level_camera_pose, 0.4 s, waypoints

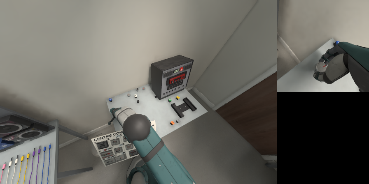R -212 827 326, 5 100 -7, -61 9 79, 28, tips 16 25 124, 21 68 125, 4 68 125. Base. Head 60 54. Camera 889, 0 81 59, 100 0 0
R447707331505600493439509579028t500500500i500500500m500500500 B500500500 E500500

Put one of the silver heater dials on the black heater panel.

R447704332505600493439509578013t501515496i500490497m500493498
